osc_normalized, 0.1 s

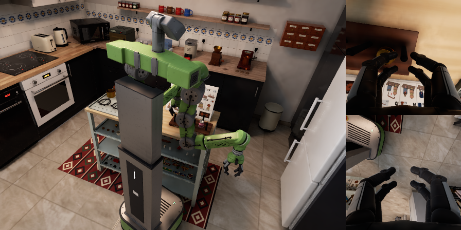R 151 -499 92, -9 -4 -100, 43 -90 0, 31, tips 18 -24 147, 18 23 146, -18 24 147, -18 -24 146. L 436 122 84, 1 0 -100, -36 93 0, 26, tips 18 22 146, 18 -20 146, -18 -19 146, -18 19 146. Base. Camera -802 -678 1109, 68 46 -58, 59 -81 6

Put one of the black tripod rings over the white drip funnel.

[0.000, 0.000, 0.000, 0.000, 0.000, 0.000, 0.51, 0.000, 0.000, 0.000, 0.000, 0.000, 0.000, 0.000, 0.000, 0.000, 0.000, 0.000, 0.000, 0.003, 0.006, 0.069, 0.000, 0.000, 0.000, 0.56, 0.000, 0.009, -0.001, 0.000, -0.008, 0.002, 0.000, -0.013, 0.003, 0.000, 0.012, -0.002, 0.000, 0.000, 0.000]
